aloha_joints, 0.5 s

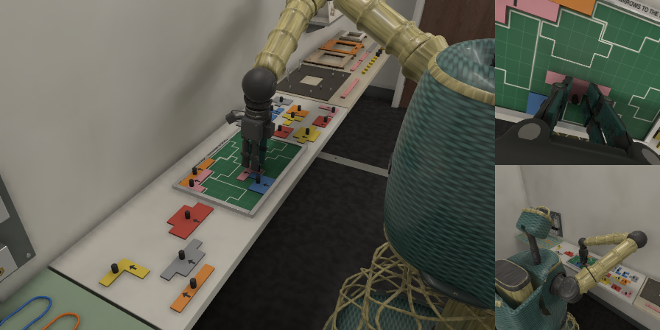R joints 118 31 63 126 100 67 -85, 560 -18 44, 5 -1 -100, -12 -99 0, 28. Torso joints 505. Camera 242 836 657, 30 -76 -57, -93 -37 1
[2.054, 0.538, 1.102, 2.201, 1.743, 1.178, -1.479, 0.25, 0.505]

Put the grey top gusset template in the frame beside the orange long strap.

[2.067, 0.400, 1.174, 2.094, 1.843, 1.204, -1.463, 0.25, 0.505]
